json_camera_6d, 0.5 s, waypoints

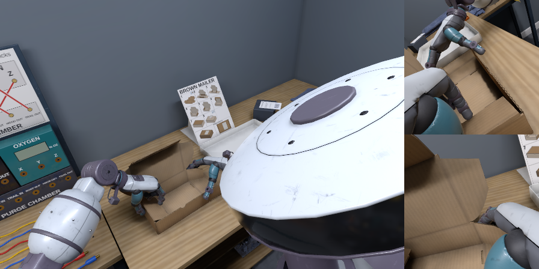R -22 197 1038, -62 78 11, -38 -42 82, 119, tips 22 -31 142, 29 147 142, 6 149 142. L -187 264 955, 9 81 57, -82 39 -42, 33, tips 21 -21 154, 22 -94 155, 9 -54 92. Base. Camera 808, -9 -81 -57
{"right": {"position": [-0.022, 0.197, 1.038], "rotation": [-0.685, -0.470, -0.557, -0.381, -0.421, 0.823], "gripper": 0.119, "thumb": [0.022, -0.031, 0.142], "index": [0.029, 0.147, 0.142], "middle": [0.006, 0.149, 0.142]}, "left": {"position": [-0.187, 0.264, 0.955], "rotation": [0.565, 0.433, -0.702, -0.820, 0.388, -0.421], "gripper": 0.033, "thumb": [0.021, -0.021, 0.154], "index": [0.022, -0.094, 0.155], "middle": [0.009, -0.054, 0.092]}, "base": [0.000, 0.000, 0.000]}

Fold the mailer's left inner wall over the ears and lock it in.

{"right": {"position": [-0.021, 0.197, 1.036], "rotation": [-0.680, -0.457, -0.573, -0.401, -0.422, 0.813], "gripper": 0.119, "thumb": [0.022, -0.030, 0.142], "index": [0.030, 0.146, 0.143], "middle": [0.006, 0.150, 0.141]}, "left": {"position": [-0.187, 0.265, 0.956], "rotation": [0.564, 0.434, -0.703, -0.821, 0.391, -0.417], "gripper": 0.029, "thumb": [0.021, -0.025, 0.153], "index": [0.022, -0.093, 0.155], "middle": [0.009, -0.054, 0.093]}, "base": [0.000, 0.000, 0.000]}
